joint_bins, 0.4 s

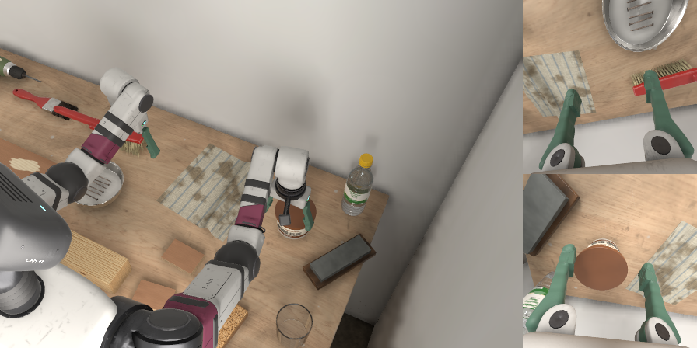R joints 51 5 57 10 -105 12, 562 -212 101, 0 0 -100, 0 100 0, 100. L joints 53 7 63 12 -113 13, 562 212 144, 0 0 -100, 0 100 0, 100. Torso joints 878. Camera -79 -420 1213, 53 23 -81, 42 -91 2

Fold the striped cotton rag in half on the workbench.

128 128 127 128 128 128 255 124 123 125 135 138 131 153 128
